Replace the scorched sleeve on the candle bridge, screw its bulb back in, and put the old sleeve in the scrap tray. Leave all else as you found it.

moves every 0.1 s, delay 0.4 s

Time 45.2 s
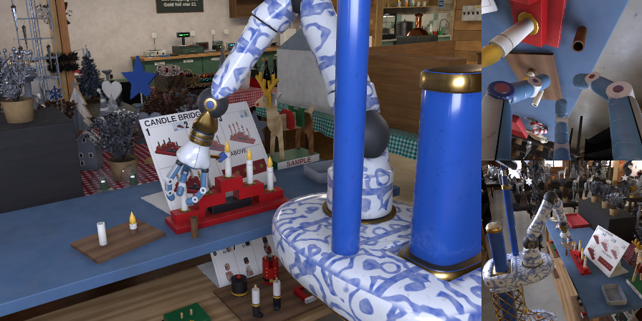C516 R452598526460592502516510402035t500475646i522512646m477513646e534483518

R448507492496503482500e440548502
R453512493496503482500
R460522495497503485500
R468533496498502489500
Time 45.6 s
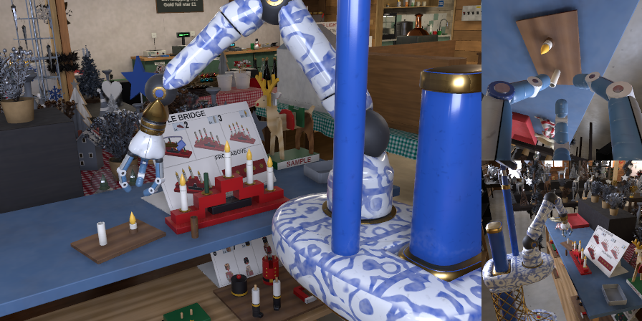C516 R427593521474597505510508401035t500475646i522512646m477513646e514493515

R481531498499501494500
R493522500
R499511501
R500504501
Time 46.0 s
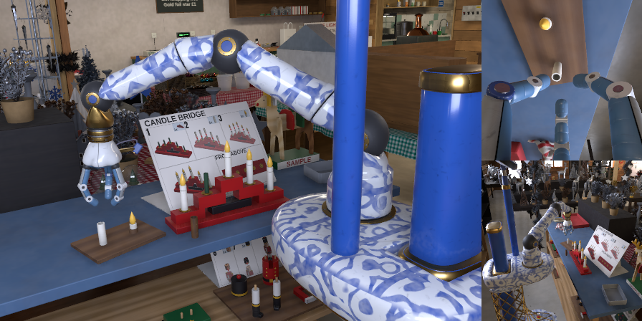C516 R410603518499600500507500400035t500475646i522512646m477513646e489521513

hold
hold
hold
hold
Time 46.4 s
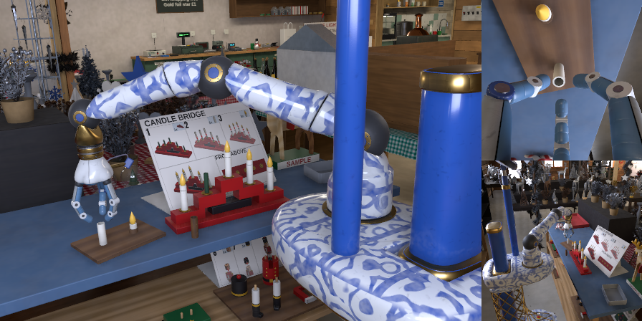C516 R408609518501600500506500400035t500475646i522512646m477513646e486528513

R499504501
R499509502
R499515501
R499518501t500501500i499499500m502499500
R500516500t500504500i497498500m504498500
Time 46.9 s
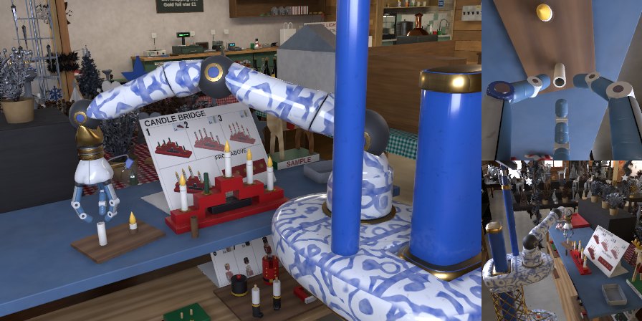C516 R408610519500600500506500400035t500475646i522512646m477513646e486528513

R500512500
R500506500500501500500t500504500i497498500m504498500
Rt500504500i497498500m504498500
Ri497498500m504498500
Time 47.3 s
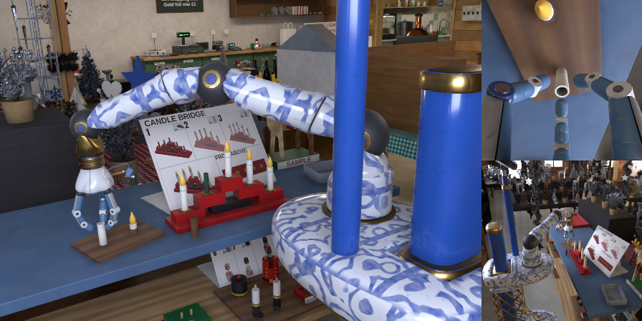C516 R407617519500600500507500400033t500476646i521512646m479512646e485532513

Rt500504500i497498500m504498500
Rt500504500i497498500m504498500
Ri496499500m504498500
Rt500504501i496499501m504498500
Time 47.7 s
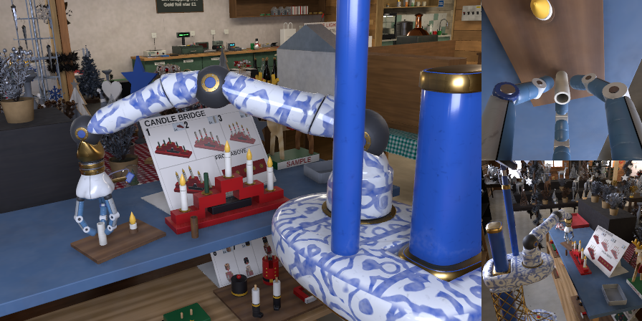C516 R407619519500600500506500400023t500481646i517510646m483510646e485533513

R501498500t500499500i500501500m501499499
R501493500t500503498i495497497m506496496
R500485500t500508495i489493493m512493493
R503474502500500501500t500512494i486491491m515492491
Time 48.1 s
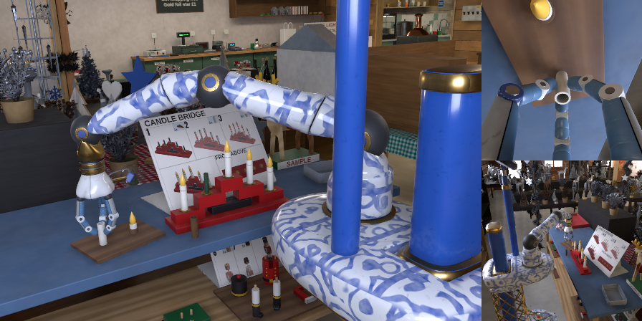C516 R407619519500600500506500400016t500484647i515508647m486508647e485533513

R507465504500501504500t500511495i487492493m514492493
R517460510502503511500i487493493
R527459515504505517500m513492493
R536459519506506523500
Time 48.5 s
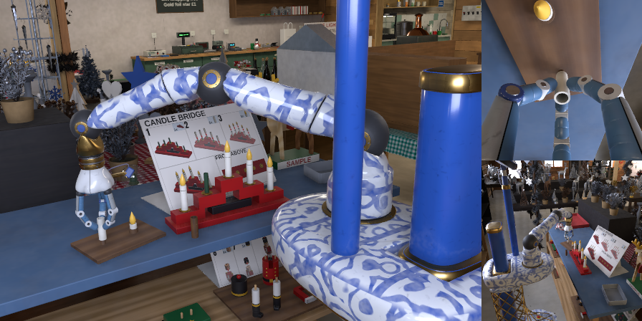C516 R408612519499600500506500400014t500485646i514507645m488507646e487528513

R541461522507507527500
R545465524507507526500
R546467524506507522500
R545470525503508508500
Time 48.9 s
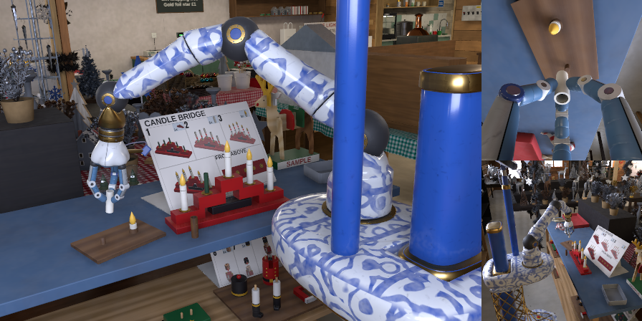C516 R417594526474596507498507400013t500485646i514507645m488507646e507499516

R544472526498508493500
R543475528493507481500
R544479529489507474500
R545488528487506472500
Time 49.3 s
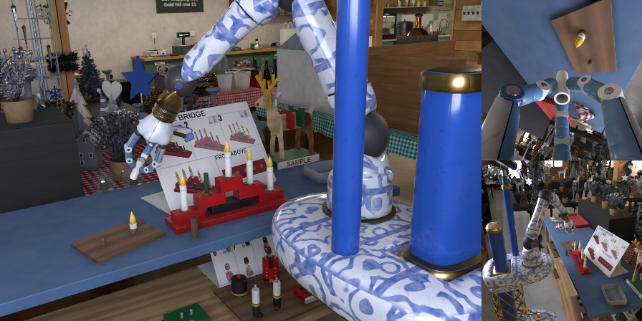C516 R435580535447583519486513402013t500485646i514507645m488507646e529482509

R546499529486505474500
R539515526488505480500
R529528519492504487500
R516528510496502493500
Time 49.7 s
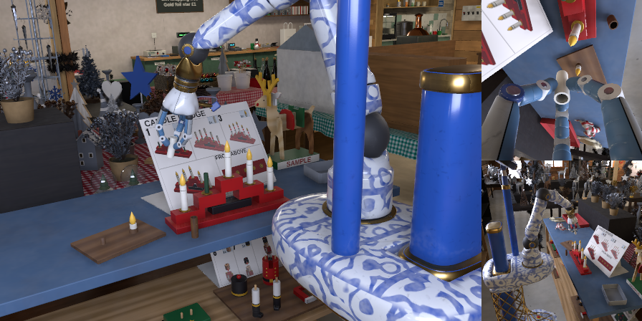C516 R458570549480597512476507403013t500485646i514507645m488507646e540479512

R506520503
R501511500
hold
hold
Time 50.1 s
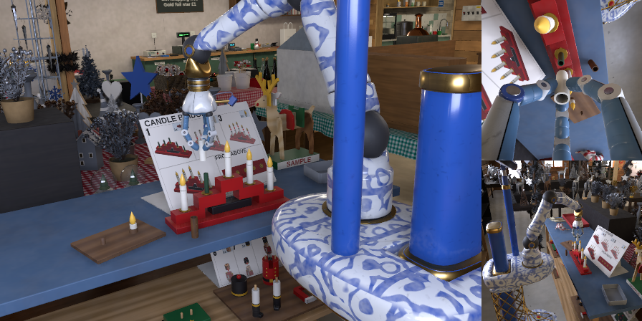C516 R472580557500600500471500404013t500485646i514507645m488507646e536483521

hold
Rm512491492
hold
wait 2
R499503499501500502500
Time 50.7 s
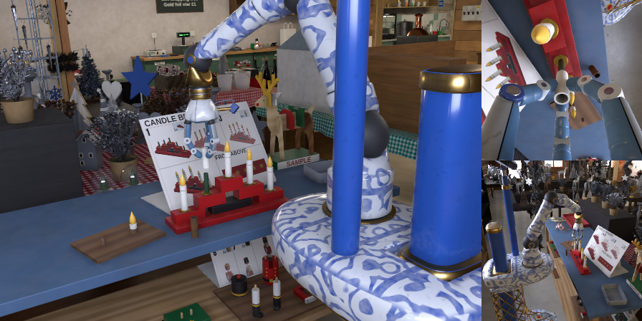C516 R472583557501600500471500404013t500485646i514507645m488507646e536484522

R499507499502500503500
R500508499
R500508500501500501500
R500508501
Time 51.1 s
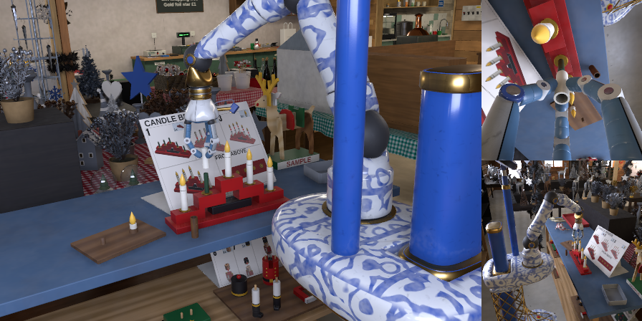C516 R472583557500600500471500404013t500485646i514507645m488507646e536484522

R501507500
R501506500
R500507500i489493494
R501507500
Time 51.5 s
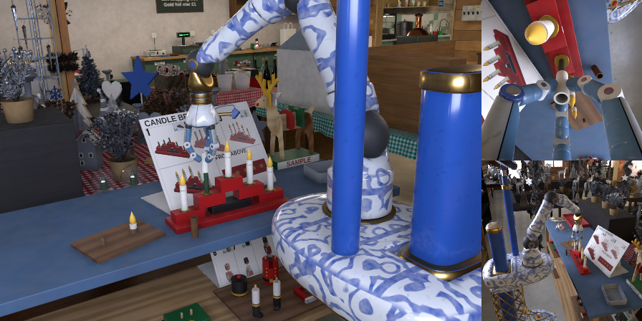C516 R472587557498600502471501404013t500485646i514507645m488507646e535484522

hold
hold
R502503500
R502501500
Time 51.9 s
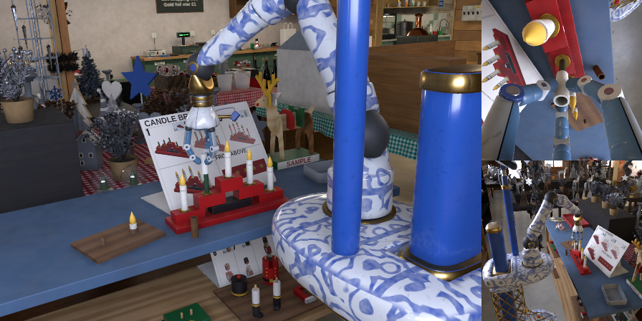C516 R471587557497600503471502404013t500486645i512507644m487507646e535484522

R501500500
R501498500
hold
hold
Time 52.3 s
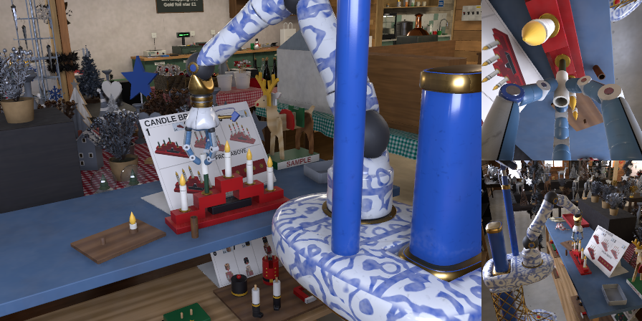C516 R472587557497600503471502404013t500486646i512507644m487507646e535484522

hold
R500499501500500501500
R501499501500501503500t500511494i490493495
R502500500500502502500
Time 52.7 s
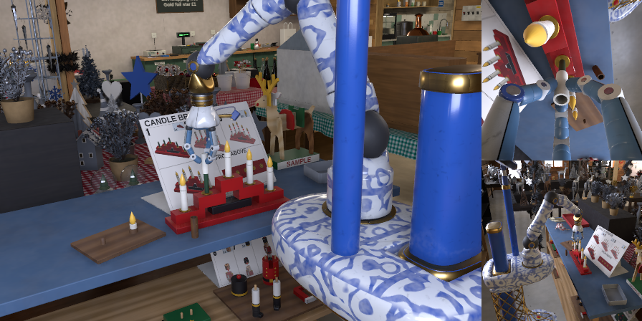C516 R472587557497600502471501404013t500485646i513507645m487507646e536484522

R501500500500504500500
R499501500500506500500
R500501500500508500500
R501501500500510500500
R500503500501511500500
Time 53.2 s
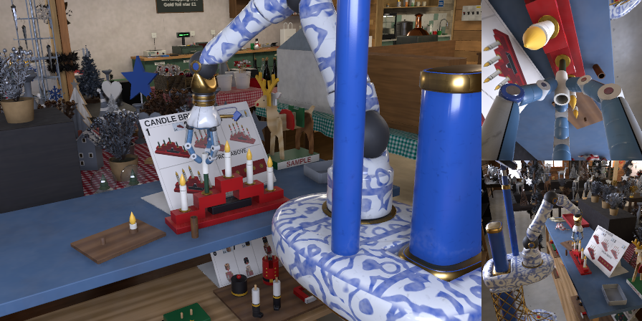C516 R472587557495600502469501405013t500485646i514507645m488507646e536484522

R500503500501510500500
R500502500500509500500
R500502500500508500500
R500503500500507500500
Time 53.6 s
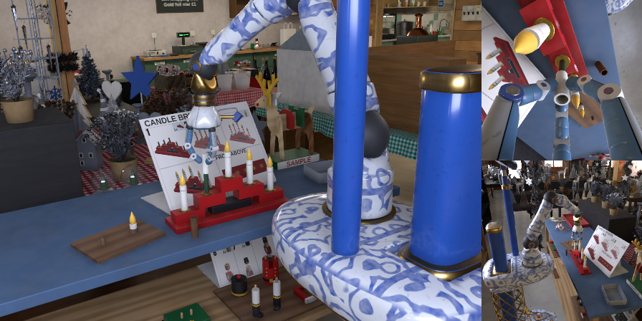C516 R472587557495600503456501410013t500485645i514507645m488507646e536484521

R500503500500505500500
R500502500500503500500
hold
hold
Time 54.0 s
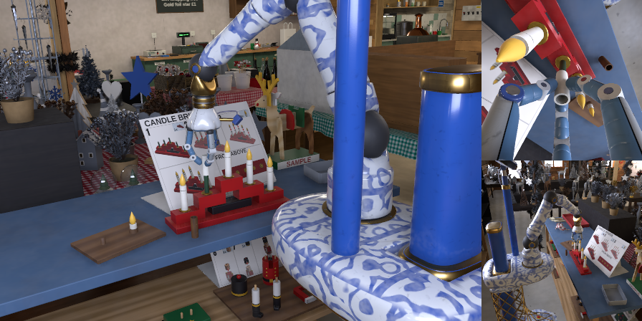C516 R472588557496600504445501417013t500485645i514507645m488507646e535484520

R500503500500498500500
R500508500500495500500
R501514500500491500500
R501520501500488500500
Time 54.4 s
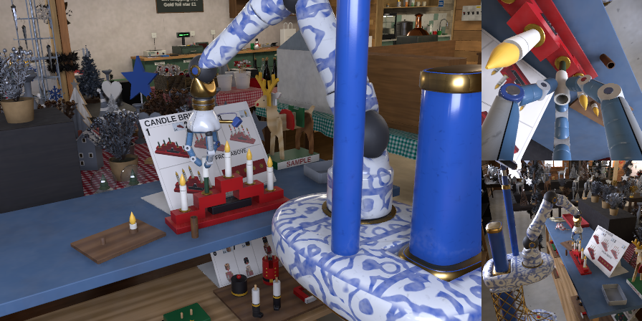C516 R472589557496600504441501419013t500485645i514507645m488507646e535484520

R500520501500488500500
R500517500500490500500
R501513500500494501500
R501509500t500509496i491495495m509493495
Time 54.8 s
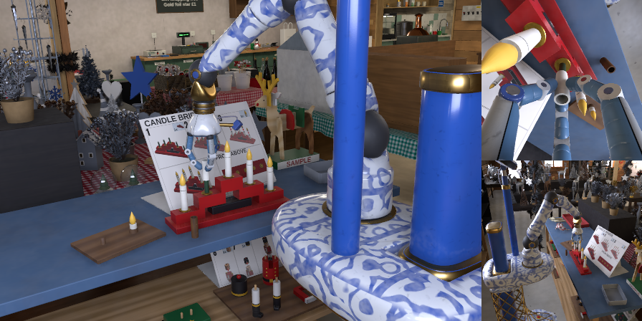C516 R472594557496600504450501414013t500485645i514507645m488507646e533486523

R500504500t500503499i497498499m503498499
Rt500499500i501500500m500501500
Rt500499500i502501500m499501500
Rt500498500i502501500m499501500
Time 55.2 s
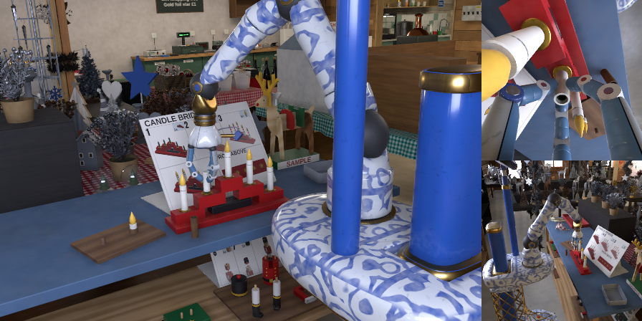C516 R472601557495600503461500408013t500485645i514507645m488507646e532488527

R500501500t500498500i502501500m498501500
Rt500494500i505503501m494503500
Rt500494500m494503500
Ri504503500m495503500
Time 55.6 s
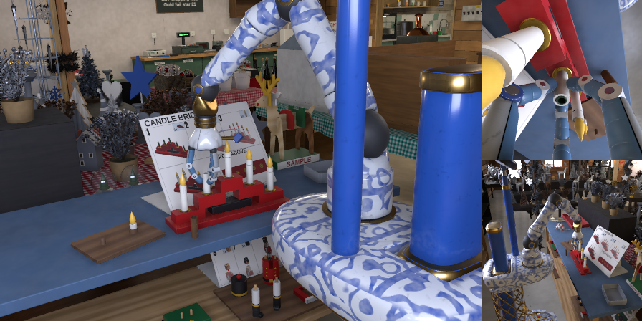C516 R472601558495600503461501408017t500484646i515508645m486508646e532488527

R500498500i502502500
R500492500
R500485500t500499501
R498473499501498500500
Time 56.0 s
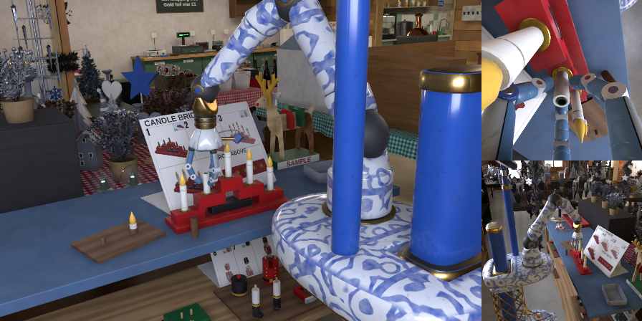C516 R472602557495600503461501408026t500478646i519510646m482510646e531488527

R493464497501496501500
R479464489504492505500
R463471482508487510500
R453485476509483512500
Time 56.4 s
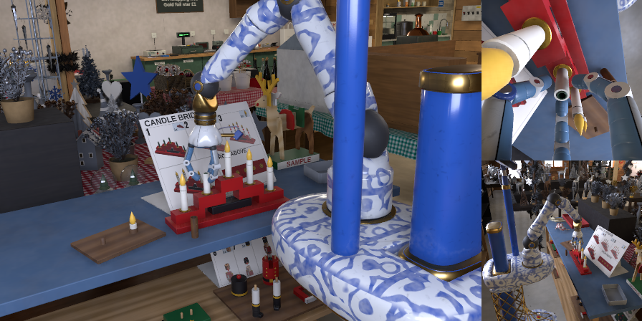C516 R472597557495600503461501408031t500476646i521511646m480512646e534486524

R448500474508480510500
R446512475505479504500e469515505
R447521476501479497500e456527512
R450531478497479489500
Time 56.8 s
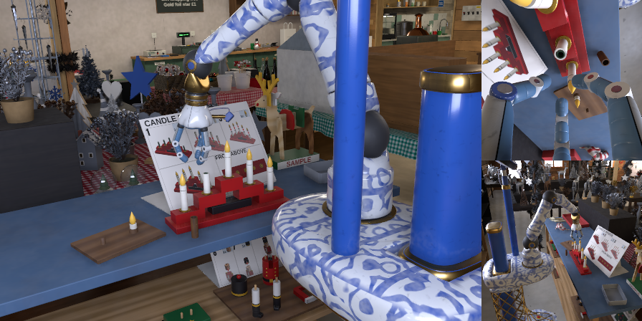C516 R460583552484598510475506403032t500476647i521511646m480512646e535482517

R455537481495481483500
R466542485495485485500
R477542489496489490500
R489532495498494495500
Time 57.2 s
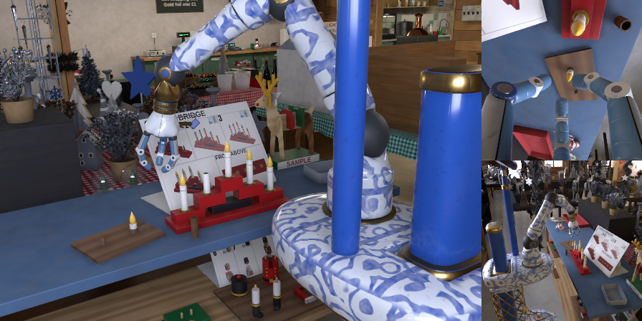C516 R436589541480598509507510401032t500476647i521512646m480512646e516495523

R497521498500498499500
R501510500
hold
hold
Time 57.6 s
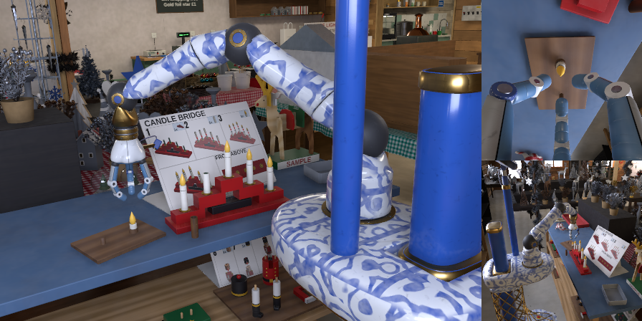C516 R424604535499600500528500404032t500476647i521512646m480512646e500513526

hold
R500504500
R500510501
R500517501
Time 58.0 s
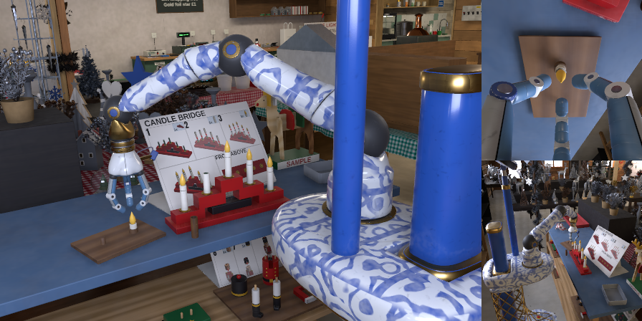C516 R423610535501600500529500404032t500476647i521512646m480512646e497517526

R501521500
R501521500
R500517500t500504500i498499501m501499501
R500513500t500506500i497498501m503498501
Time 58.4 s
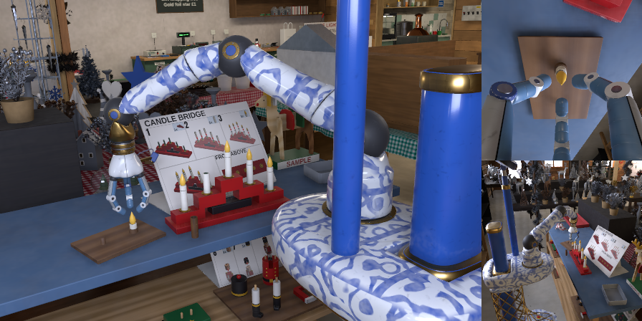C516 R423613535500600500529500404032t500476647i521512646m480512646e497519526

R500509500i496498500m504498500
Rt500506500i495497500m505497500
R501501500t500506500i495497500m505497500
Rt500506500i495498500m505497500
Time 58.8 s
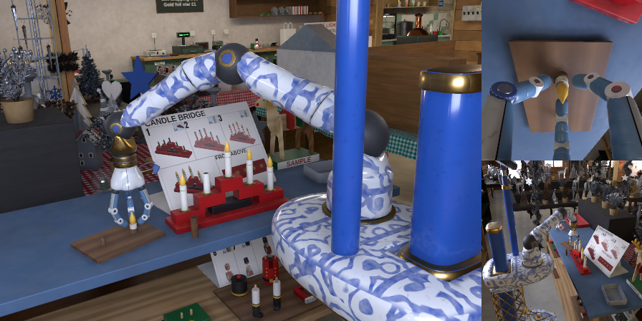C516 R423622535501600500529500404030t500478647i520511647m480512647e495523527

Ri495497500m505497500
Rt500503498i496498498m503498498
Rt500507496i491495495m509495495
R500499500t500512493i486492491m514492491
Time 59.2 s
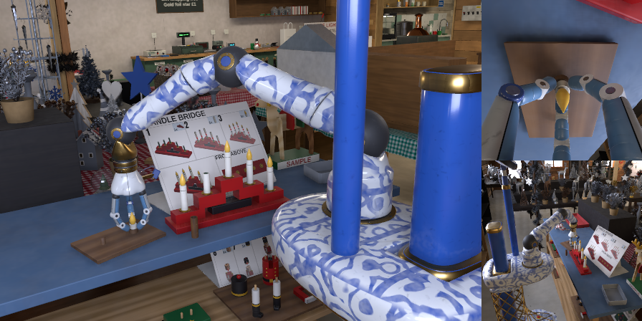C516 R423624535500600500529500404017t500485647i515508647m485509647e495523527

R500494500t500513494i484491491m516491491
R501487500i485491491
R504475501501500503500
R508463503502499506500
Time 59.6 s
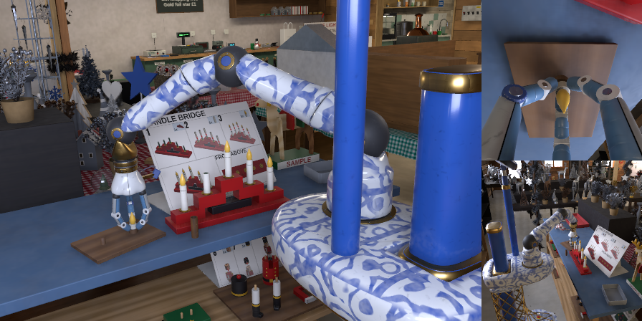C516 R423624535500600500529500404015t500486647i514508647m486508647e495523527

R517455507505499512500
R524453511507498518500
R531454513509498520500
R534457514509498517500
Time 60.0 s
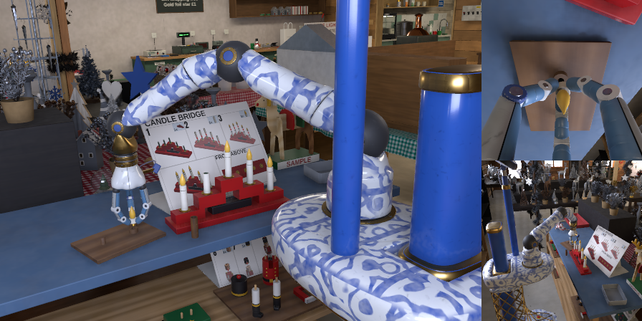C516 R424615536497600501530502404013t500487647i513508647m487508646e500514527

R537460515506498509500
R539463517503498500500
R539468520498498489500
R541474521493498481500
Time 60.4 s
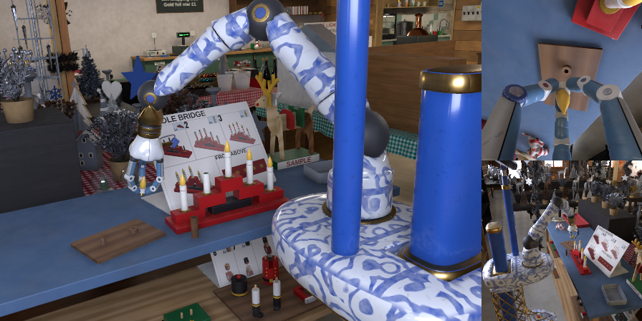C516 R435595541470595513529521407013t500487647i513508647m487508646e524489521

R543485522490498479500
R543498521490498480500
R535514517492498485500
R524526512494498491500
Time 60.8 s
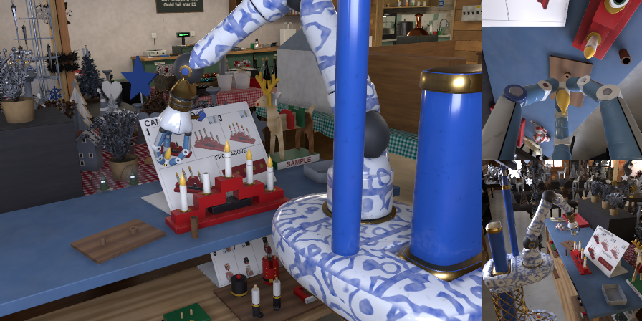C516 R452579549474596514533522408013t500487647i513508646m487508646e538482519

R513524506
R504516502499500498500
R501508500
hold
